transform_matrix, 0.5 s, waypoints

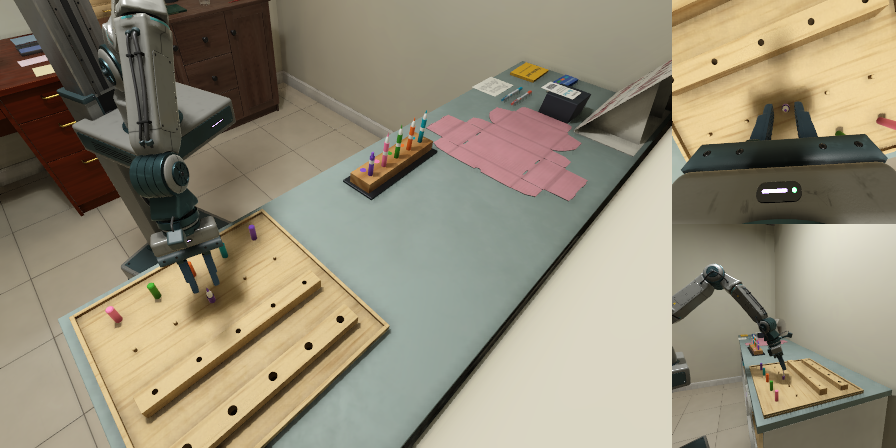R 550 -344 77, 28 -20 -94, -58 -82 0, 28. Camera 942 -566 657, -30 61 -73, 89 46 2
matrix: 0.768 -0.576 0.279 0.550 -0.540 -0.817 -0.200 -0.344 0.344 0.003 -0.939 0.077; gripper: 0.028

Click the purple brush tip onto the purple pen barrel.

matrix: 0.768 -0.577 0.279 0.547 -0.541 -0.817 -0.200 -0.346 0.344 0.003 -0.939 0.024
